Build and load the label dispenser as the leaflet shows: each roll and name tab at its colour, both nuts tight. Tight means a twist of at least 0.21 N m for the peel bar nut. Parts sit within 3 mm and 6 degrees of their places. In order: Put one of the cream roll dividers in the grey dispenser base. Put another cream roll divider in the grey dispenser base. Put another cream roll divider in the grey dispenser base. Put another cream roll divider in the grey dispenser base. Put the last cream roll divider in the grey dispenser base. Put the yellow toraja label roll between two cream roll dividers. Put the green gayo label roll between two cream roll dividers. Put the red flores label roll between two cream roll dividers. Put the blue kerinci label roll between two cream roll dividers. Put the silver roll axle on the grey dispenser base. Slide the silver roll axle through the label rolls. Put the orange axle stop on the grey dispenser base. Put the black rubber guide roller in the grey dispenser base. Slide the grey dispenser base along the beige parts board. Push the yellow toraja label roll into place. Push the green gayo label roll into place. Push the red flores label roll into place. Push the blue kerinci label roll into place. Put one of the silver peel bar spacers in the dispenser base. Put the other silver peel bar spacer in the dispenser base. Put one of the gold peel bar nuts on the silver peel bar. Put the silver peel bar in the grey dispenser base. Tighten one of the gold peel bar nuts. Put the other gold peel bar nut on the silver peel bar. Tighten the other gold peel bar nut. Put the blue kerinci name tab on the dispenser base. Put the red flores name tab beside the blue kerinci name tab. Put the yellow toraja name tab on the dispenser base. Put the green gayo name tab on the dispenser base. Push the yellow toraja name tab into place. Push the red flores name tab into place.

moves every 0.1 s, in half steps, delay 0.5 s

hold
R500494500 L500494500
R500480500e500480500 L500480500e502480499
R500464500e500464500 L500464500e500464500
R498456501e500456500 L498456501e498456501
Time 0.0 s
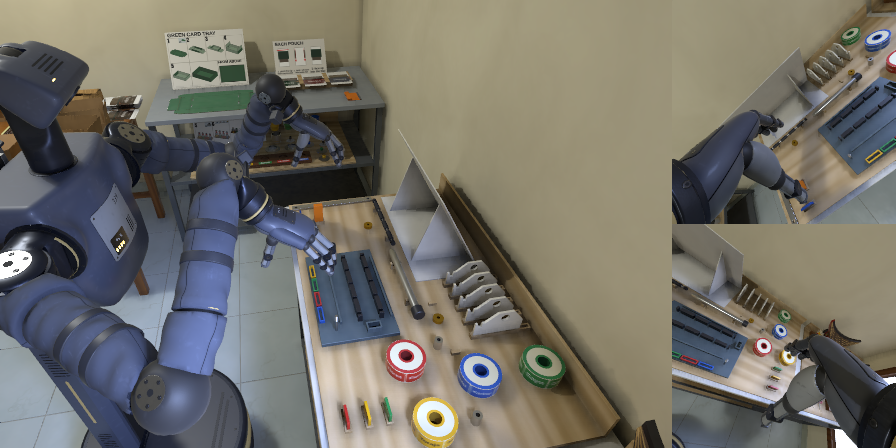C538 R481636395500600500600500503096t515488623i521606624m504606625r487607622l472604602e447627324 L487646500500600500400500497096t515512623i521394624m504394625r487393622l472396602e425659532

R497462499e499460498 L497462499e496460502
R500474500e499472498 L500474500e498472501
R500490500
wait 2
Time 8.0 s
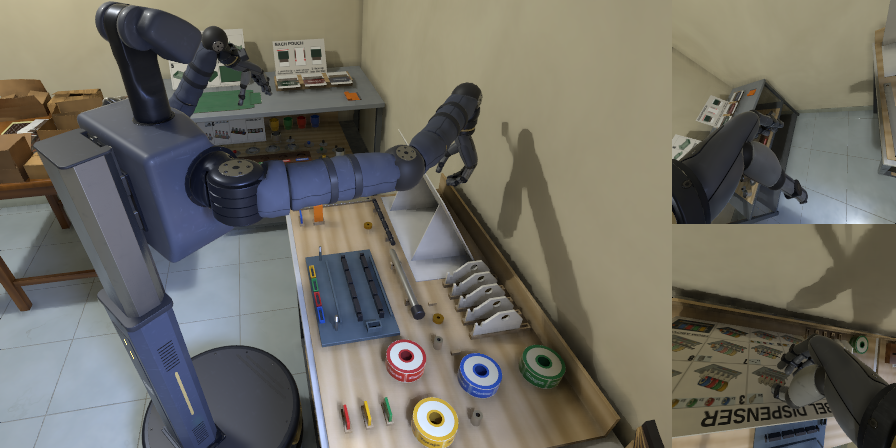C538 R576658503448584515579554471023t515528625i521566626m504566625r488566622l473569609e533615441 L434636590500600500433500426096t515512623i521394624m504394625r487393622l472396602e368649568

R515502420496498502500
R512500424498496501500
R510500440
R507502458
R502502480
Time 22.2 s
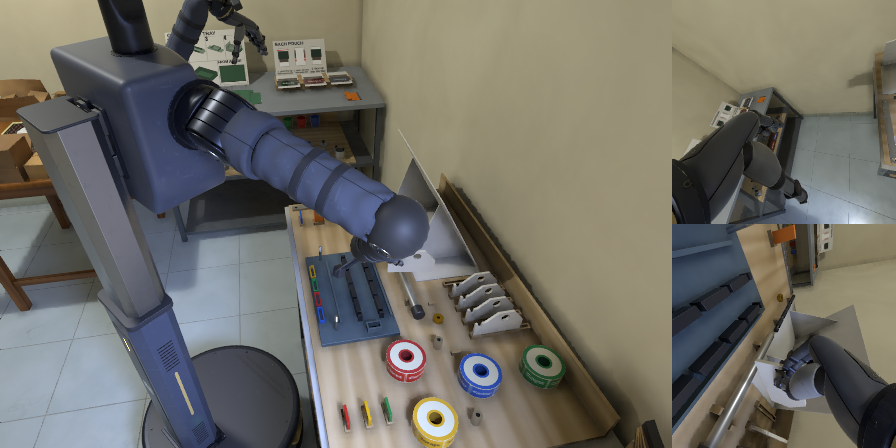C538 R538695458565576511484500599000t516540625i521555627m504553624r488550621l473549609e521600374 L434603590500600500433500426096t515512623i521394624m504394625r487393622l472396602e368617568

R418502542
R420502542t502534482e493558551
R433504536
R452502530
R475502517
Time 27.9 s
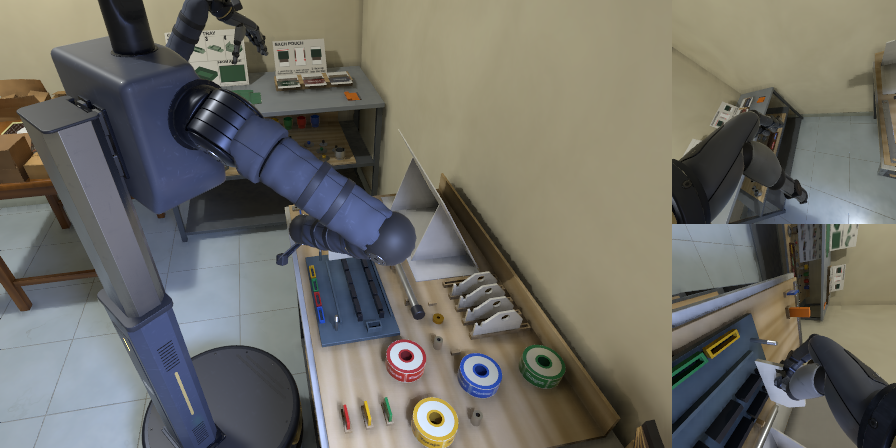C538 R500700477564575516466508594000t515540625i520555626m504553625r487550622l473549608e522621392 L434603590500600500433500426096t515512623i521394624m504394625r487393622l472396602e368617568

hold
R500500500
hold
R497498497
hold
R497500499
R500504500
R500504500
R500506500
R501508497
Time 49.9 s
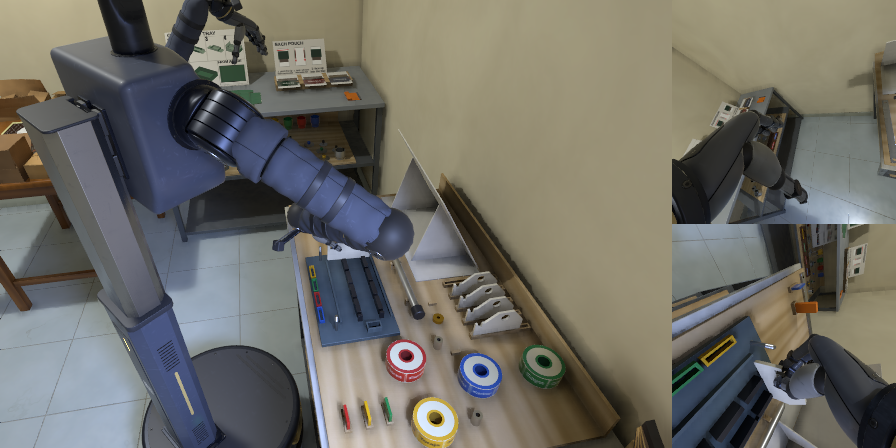C538 R500701479561579501474519595000t515539625i521554626m504553625r487552622l472548609e522624399 L434603590500600500433500426096t515512623i521394624m504394625r487393622l472396602e368617568

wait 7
R499502498504498498500
R500504496508498499500
R500504494510498498500
R498504496510498498500
R498504494509498496500
R500502494509498496500
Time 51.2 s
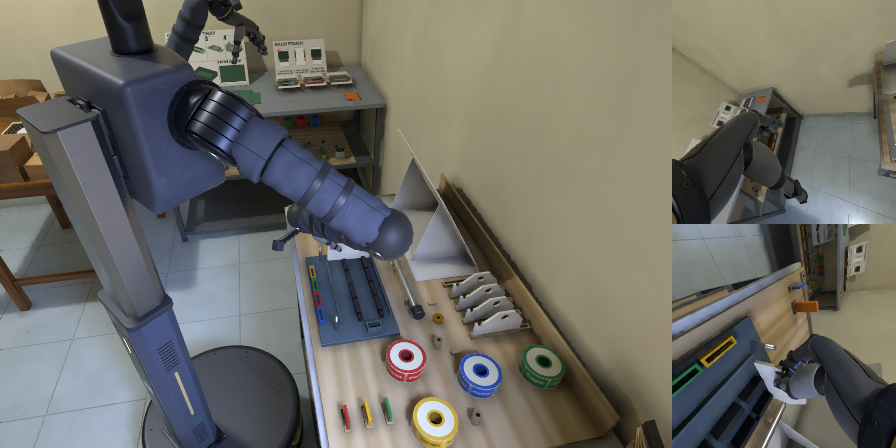C538 R500701479562579501475518595000t515539625i521554626m504553625r487551622l473548609e522624399 L434603590500600500433500426096t515512623i521394624m504394625r487393622l472396602e368617568

R498504496i498477489r501496498l499499499
R500506500
R500506500
R501506497
R499504498i498476489l499500500
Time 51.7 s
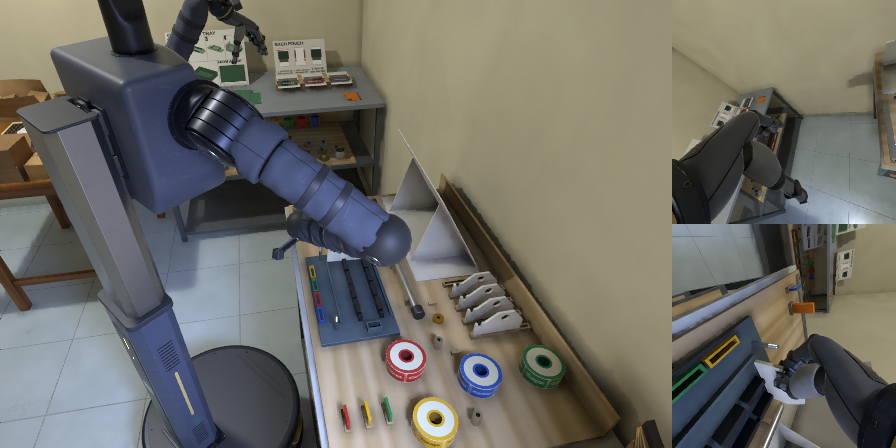C538 R499702478563577509473511596000t515539625i521554626m504553625r487552622l474546608e521624395 L434603590500600500433500426096t515512623i521394624m504394625r487393622l472396602e368617568

R499504498
R498504501
R498506501
R498506501
R498504501
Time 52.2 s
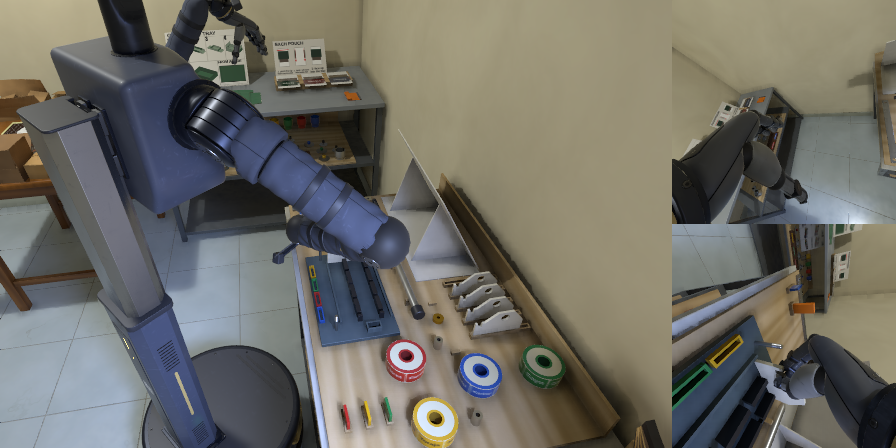C538 R500703478564577510473510596000t515539625i521554626m504553625r487551621l474546607e520625394 L434603590500600500433500426096t515512623i521394624m504394625r487393622l472396602e368617568

R499504498
R499506498
R499508498
R502508499
R500500500i497477489l498500501
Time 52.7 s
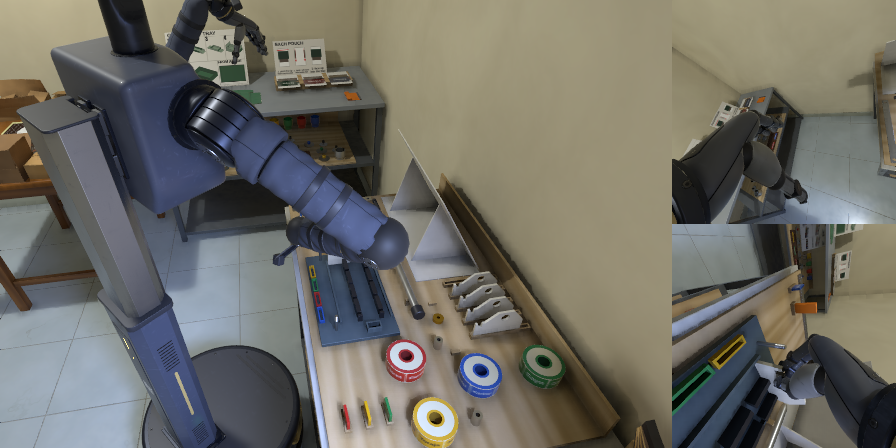C538 R500705478564576510473510596000t515539625i522554626m504553625r487551622l473546607e520625394 L434603590500600500433500426096t515512623i521394624m504394625r487393622l472396602e368617568

hold
hold
hold
hold
hold
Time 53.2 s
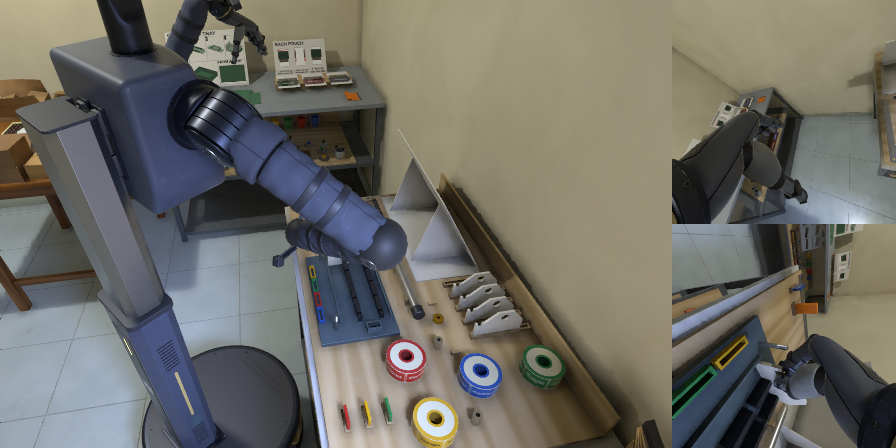C538 R499705478564576511473509596000t515538625i522554626m504553625r487551621l473546607e519626395 L434603590500600500433500426096t515512623i521394624m504394625r487393622l472396602e368617568

R502500499
hold
hold
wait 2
Rt501523491i498483493m500497499r501497499l498501500
Rt500507498i499495498m500499499r500499500l499500500
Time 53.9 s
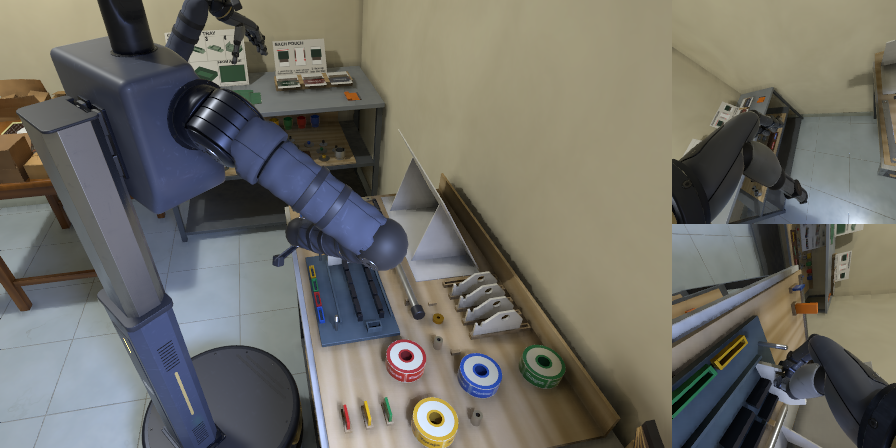C538 R500705478564576510473510596000t515539625i522554626m504553625r487551621l473546608e519626394 L434603590500600500433500426096t515512623i521394624m504394625r487393622l472396602e368617568

Rt500499500i500501500m500501500r500501500l500501500
Rt499498500i499502500m500503500r500503500l500502500
Rt500497500i500503500m500504500r500504500
Rt500496499i500505499m500505500r500506500l501502499
R500500500t500493499i500510499m500507500r500508500l498514501
Rt500495499i499506499r500508500l498514501
Rt500498499l499510501
Ri500499500l500506501
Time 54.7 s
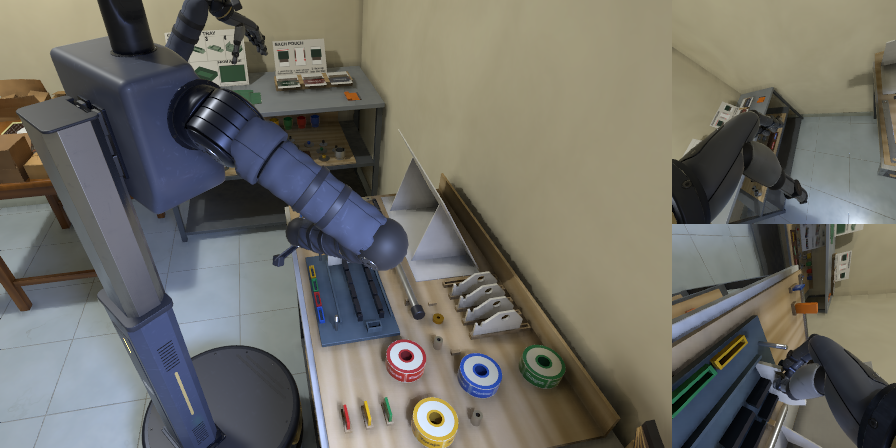C538 R500705478564576510473510596004t515536626i522556627m504555625r487552621l473547608e519626394 L434603590500600500433500426096t515512623i521394624m504394625r487393622l472396602e368617568

Rt500501500i500499500
hold
hold
hold
R493494499
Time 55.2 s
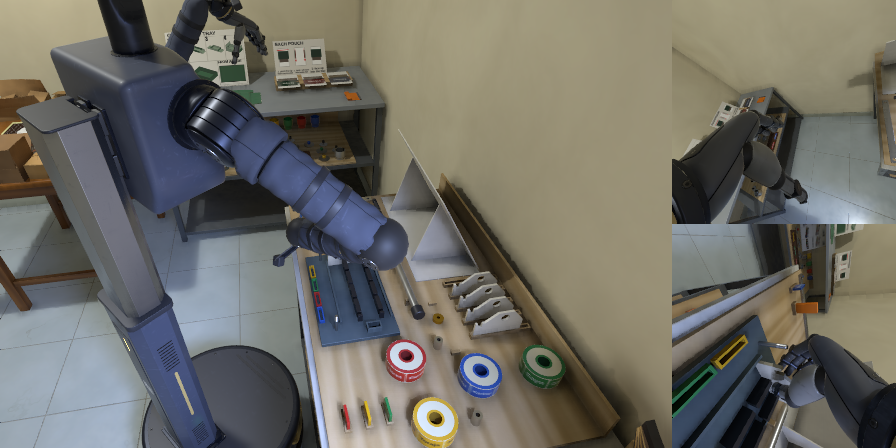C538 R500705478564576510473510596018t515530624i521564625m504563625r487562621l472561608e519626394 L434603590500600500433500426096t515512623i521394624m504394625r487393622l472396602e368617568

R485486495
R478474494
R474462494
R485450489
R502444484
R529454475
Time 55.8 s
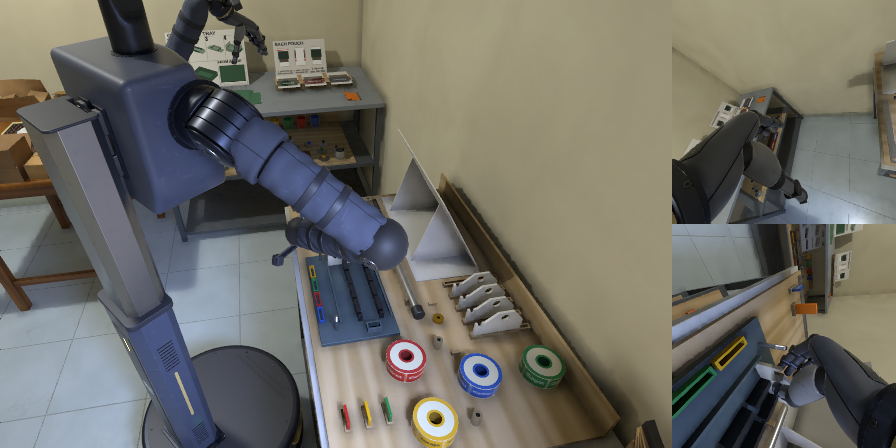C538 R499704477564577510473509596017t515531624i521563625m504563625r487563622l472565609e519626394 L434603590500600500433500426096t515512623i521394624m504394625r487393622l472396602e368617568

R554468467
R568482461502498499500
R573492457
R574496454
R574496453500498500500
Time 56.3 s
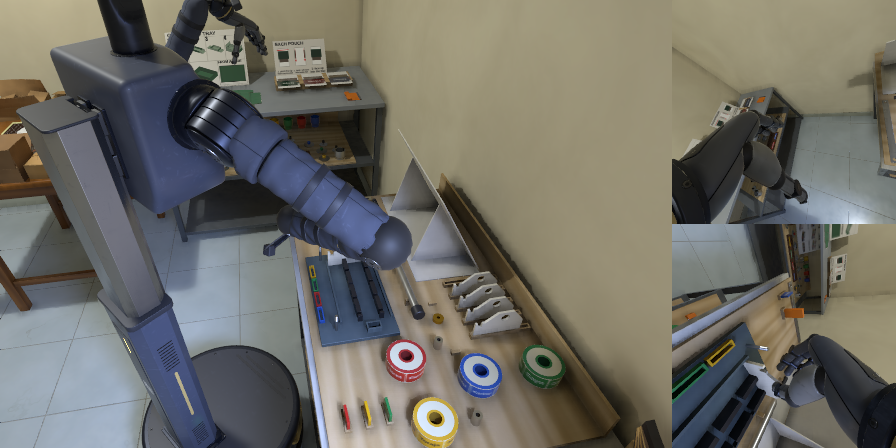C538 R496693474563577510473509596017t515531624i521563625m504563625r487563622l472565609e520622391 L434603590500600500433500426096t515512623i521394624m504394625r487393622l472396602e368617568

R575496452
R575496452502498499500
R576498454
R575502456
R577504462500498500500
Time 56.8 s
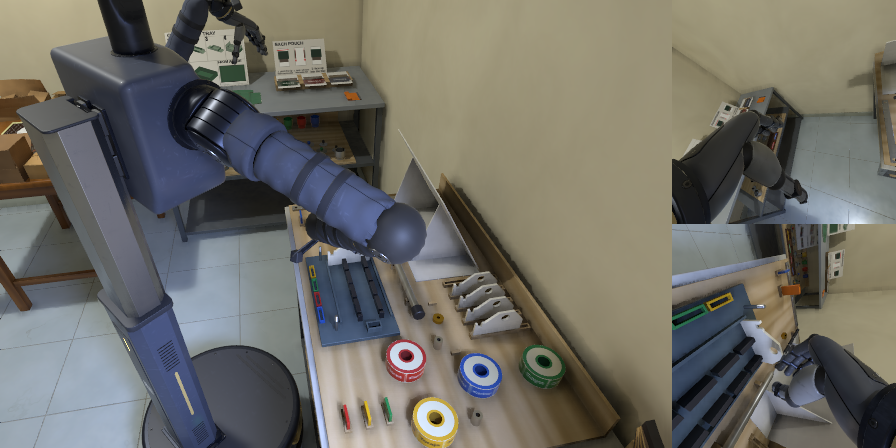C538 R514689463564576512472509596017t515531624i521563625m504563625r487563622l472565609e522605377 L434603590500600500433500426096t515512623i521394624m504394625r487393622l472396602e368617568

R578508470
R580514480
R580518489
R582522495
R582520499502500499500
